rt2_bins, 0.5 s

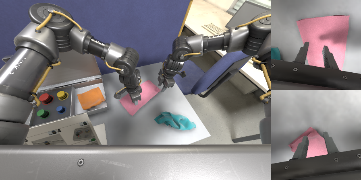R 505 -170 53, 0 9 -100, -97 -23 -2, 40. L 409 3 57, -2 -9 -100, 93 36 -6, 37. Base. Head 0 56. Camera 121 0 598, 56 0 -83, 0 -100 0

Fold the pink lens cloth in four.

0 131 130 130 138 131 61 156 169 124 133 113 128 81 157 128 128 128 128 128
